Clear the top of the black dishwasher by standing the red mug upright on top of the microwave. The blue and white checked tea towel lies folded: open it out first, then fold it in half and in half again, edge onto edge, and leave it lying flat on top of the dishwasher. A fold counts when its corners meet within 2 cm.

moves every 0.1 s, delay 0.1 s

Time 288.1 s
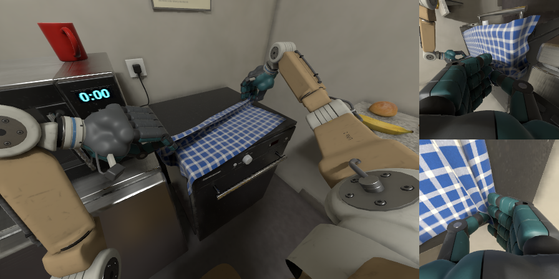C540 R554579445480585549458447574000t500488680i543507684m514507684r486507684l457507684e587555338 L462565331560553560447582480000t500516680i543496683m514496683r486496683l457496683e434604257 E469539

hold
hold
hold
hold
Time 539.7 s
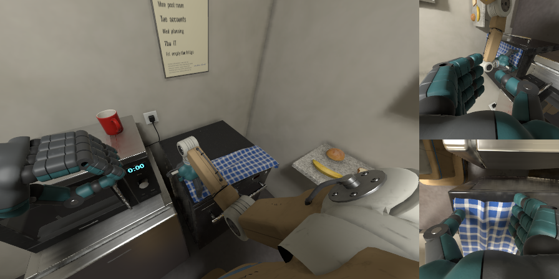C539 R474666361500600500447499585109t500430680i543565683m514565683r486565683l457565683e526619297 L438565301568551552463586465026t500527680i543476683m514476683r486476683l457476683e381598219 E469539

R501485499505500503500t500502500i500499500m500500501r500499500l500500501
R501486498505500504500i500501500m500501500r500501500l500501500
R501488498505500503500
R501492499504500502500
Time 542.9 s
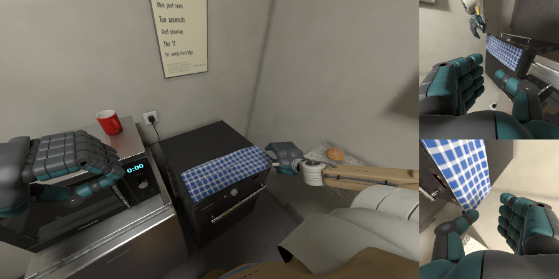C539 R587638387494551586496414551046t500462681i543534683m514534683r486534683l457534683e634557278 L437565301568551552463586465026t500527680i543476683m514476683r486476683l457476683e380598219 E469539

R524498502505505500500
R514498500503503500500
hold
hold
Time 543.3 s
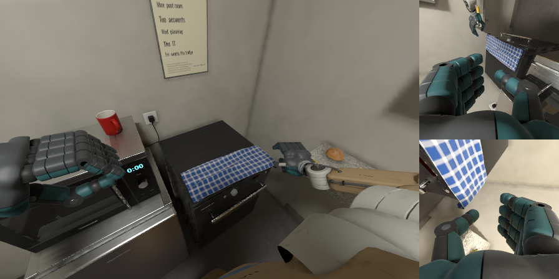C539 R596638388499547589499411547046t500462681i543534683m514534683r486534683l457534683e635557275 L437565301568551552463586465026t500527680i543476683m514476683r486476683l457476683e380598219 E469539

hold
hold
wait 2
R499497498
hold
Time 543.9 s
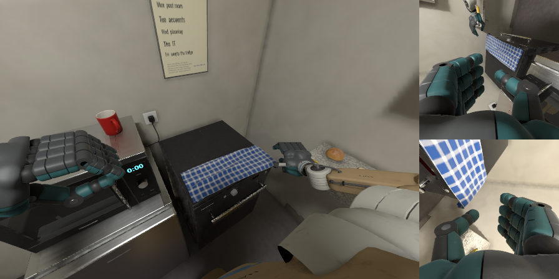C539 R596638388499546589499411546046t500462681i543534683m514534683r486534683l457534683e635557275 L437565301568551552463586465026t500527680i543476683m514476683r486476683l457476683e380598219 E469539

hold
hold
R500499498 L499500498
R500504498e499511499 L499505498e503508504
R500512499e499518500 L500513498e502515504
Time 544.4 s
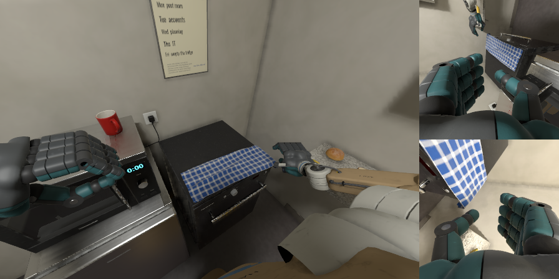C539 R596638388499546589499411546046t500462681i543534683m514534683r486534683l457534683e635557275 L437566301568551552463586465026t500527680i543476683m514476683r486476683l457476683e380598219 E469539

R500519499e499525500 L500520498e503522504
R500523499e498531497 L500524498e505526502
R500522498e498531496 L499523498e505525502
R500518498e499524500 L499519498e502521503
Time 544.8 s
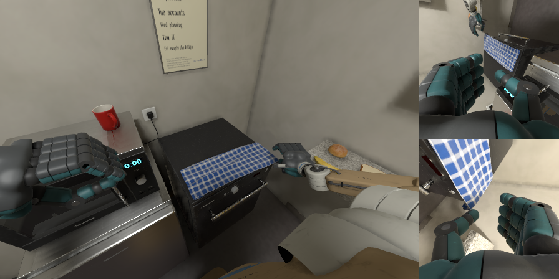C539 R596640388499546589499411546046t500462681i543534683m514534683r486534683l457534683e634559274 L437567301568551552463586465026t500527680i543476683m514476683r486476683l457476683e381598219 E469539

R499516498e500520502 L499517498e501520505
R499517498e499521502 L499518498e501521505
R500518498e499522501 L499519498e502522504
R501518499e499521501 L500519498e502521504
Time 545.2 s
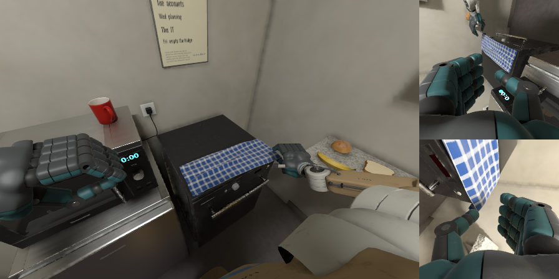C539 R596640388499546589499411546046t500462681i543534683m514534683r486534683l457534683e634559273 L437567301568551552463586465026t500527680i543476683m514476683r486476683l457476683e381598218 E469539

R501518499e499522501 L500519498e502521504
R500518498e499522501 L500519498e501521504
R499517498e499520502 L499518498e500520504
R499516498e500518503 L499517498e499519505
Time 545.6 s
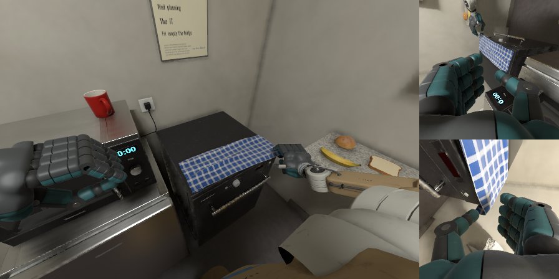C539 R596640387499546589499411546046t500462681i543534683m514534683r486534683l457534683e634559273 L437568301568551553463586465026t500527680i543476683m514476683r486476683l457476683e381599218 E469539

R500513499e500512507 L499514498e497517506
R501506499e501505507 L500507498e497510506
Re500502504 Le499504505
hold
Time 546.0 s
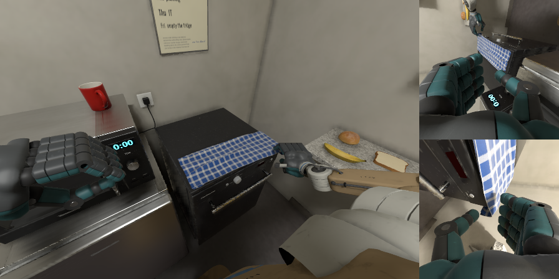C539 R597638387499546589499411546046t500462681i543534683m514534683r486534683l457534683e635556275 L438565300568551553463586465026t500527680i543476683m514476683r486476683l457476683e379598218 E469539

hold
hold
hold
R502501507500504500500
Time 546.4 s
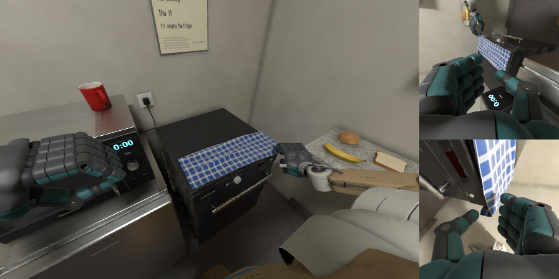C539 R597638387499546589499411546046t500462681i543534683m514534683r486534683l457534683e635556275 L438566300568551553463586465026t500527680i543476683m514476683r486476683l457476683e379598218 E469539

R505505515499507500500 L499499498
R506506520498509500500
R506505520498509500500
R505505520498510501500
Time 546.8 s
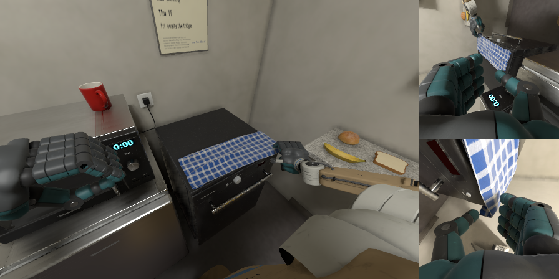C539 R599641394508548587504412548046t500462681i543534683m514534683r486534683l457534683e633565276 L438566300568551552463586465026t500527680i543476683m514476683r486476683l457476683e379598218 E469539

R506504520497511501500
R506503519497511500500
R506502517498511500500
R507501513499507500500
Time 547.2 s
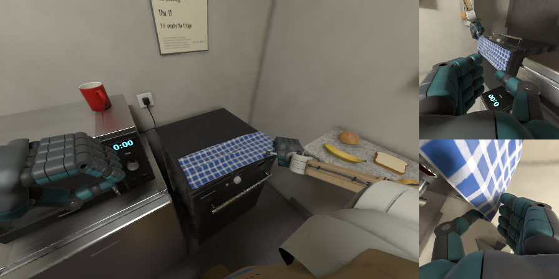C539 R602644403521551583513414550046t500462681i543534683m514534683r486534683l457534683e627576281 L438566300568551553463586465026t500527680i543476683m514476683r486476683l457476683e379598218 E469539

R508499510
R510497509
R510497509
R509497509
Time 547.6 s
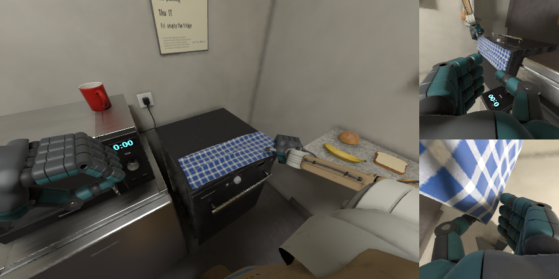C539 R605644408525552582515415550046t500462681i543534683m514534683r486534683l457534683e624580285 L438566300568551553463586465026t500527680i543476683m514476683r486476683l457476683e379598218 E469539

R509497509
R509497510
R508496510
R507494509
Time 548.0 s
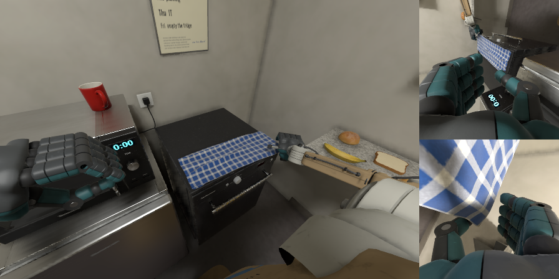C539 R609644413525552582515415550046t500462681i543534683m514534683r486534683l457534683e624579287 L438566300568551552463586465026t500527680i543476683m514476683r486476683l457476683e379598218 E469539

R508492508
R506489506
R504486505
R501485503
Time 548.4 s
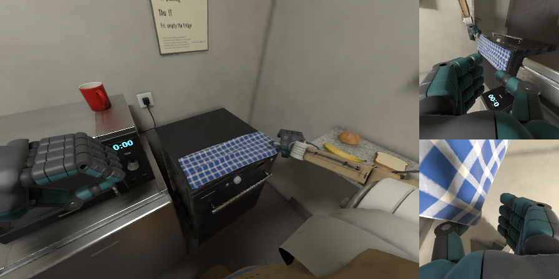C539 R612641417525552582515415550046t500462681i543534683m514534683r486534683l457534683e624577290 L438566300568551552463586465026t500527680i543476683m514476683r486476683l457476683e379598217 E469539

R500484502
R499484499
R499485498
R499490498
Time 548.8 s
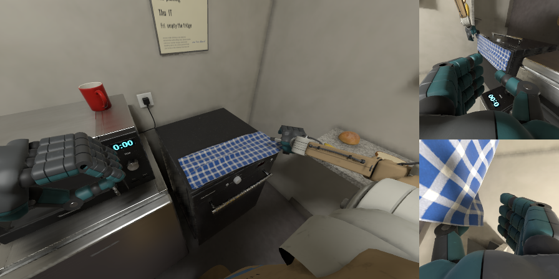C539 R612635418525552582515415550046t500462681i543534683m514534683r486534683l457534683e625571292 L438566300568551552463586465026t500527680i543476683m514476683r486476683l457476683e379598217 E469539

hold
hold
hold
hold
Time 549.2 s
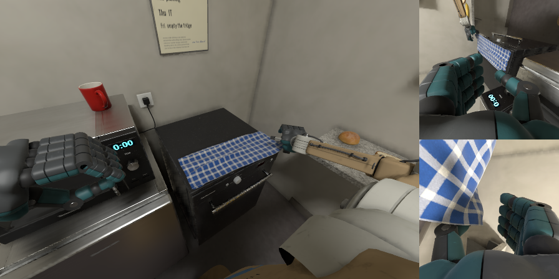C539 R612634418525552582515415550046t500462681i543534683m514534683r486534683l457534683e626569292 L438566300568551552463586465026t500527680i543476683m514476683r486476683l457476683e379598217 E469539

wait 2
R499500497
R498502496
R497503495
R496502495
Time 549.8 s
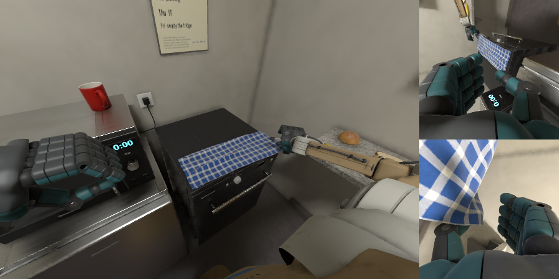C539 R612635417525552582515415550046t500462681i543534683m514534683r486534683l457534683e626570292 L438566300568551552463586465026t500527680i543476683m514476683r486476683l457476683e379598217 E469539

hold
R499498498
R500498498
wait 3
R499498498t500505500i500496500m500496500r500496500l500496500
R499499498
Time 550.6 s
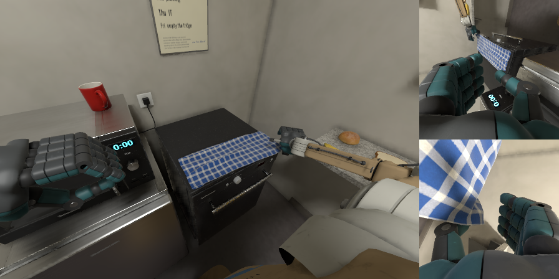C539 R611636416525552582515415550046t500462681i543534683m514534683r486534683l457534683e626572291 L438566300568551552463586465026t500527680i543476683m514476683r486476683l457476683e379598217 E469539

R499500497t500505500i500496500m500496500r500496500l500496500
R500500497t500505500i500496500m500496500r500496500l500496500
R500500497t500505500i500496500m500496500r500496500l500496500
R500500497t500505500i500496500m500496500r500496500l500496500
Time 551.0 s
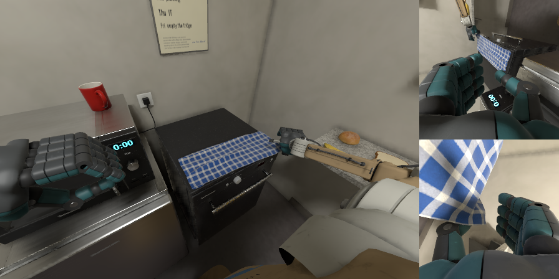C539 R611637416525552582515415550037t500467680i543530683m514530683r486530683l457530683e625572291 L438566300568551552463586465026t500527680i543476683m514476683r486476683l457476683e379598217 E469539

R499500497t500505500i500496500m500496500r500496500l500496500
R499499497t500505500i500496500m500496500r500496500l500496500
R499499497t500505500i500496500m500496500r500496500l500496500
R500499497t500505500i500496500m500496500r500496500l500496500
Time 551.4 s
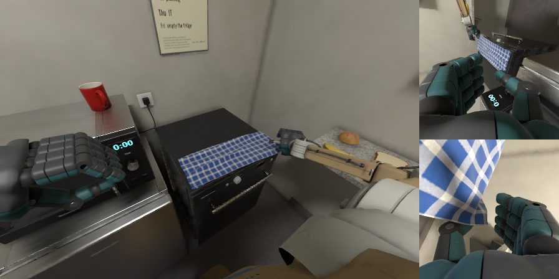C539 R610638415525552582515415550027t500472680i543525683m514525683r486525683l457525683e625573290 L438566300568551552463586465026t500527680i543476683m514476683r486476683l457476683e379598217 E469539

R499500497t500505500i500496500m500496500r500496500l500496500
R499500497t500505500i500496500m500496500r500496500l500496500
R499499497t500505500i500496500m500496500r500496500l500496500
R500499497t500505500i500496501m500496501r500496501l500496501
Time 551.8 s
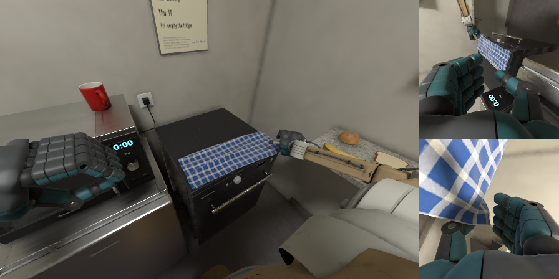C539 R610639415525552582515415550017t500477680i543520683m514520683r486520683l457520683e625574290 L438566300568551552463586465026t500527680i543476683m514476683r486476683l457476683e379598217 E469539

R500500497t500505500i500496501m500496501r500496501l500496501
R500500497t500505500i500496500m500496500r500496500l500496500
R499500497t500505500i500494500m500494500r500494500l500494500
R499500497t500505500i500494500m500494500r500494500l500494500
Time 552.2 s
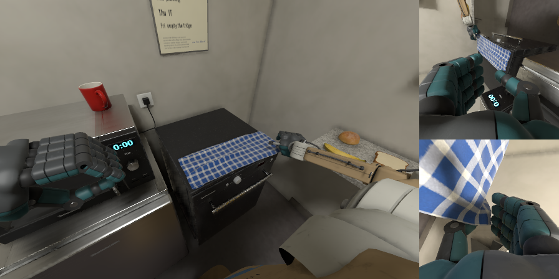C539 R610640414525552582515415550008t500482680i543516684m514516684r486516684l457516684e625575289 L438566300568551552463586465026t500527680i543476683m514476683r486476683l457476683e379598217 E469539

Rt500505500i500495500m500495500r500495500l500495500
R500498498t500505500i500494500m500494500r500494500l500494500
Rt500506500i500494500m500494500r500494500l500494500
Rt500501499i500494499m500494499r500494499l500494499
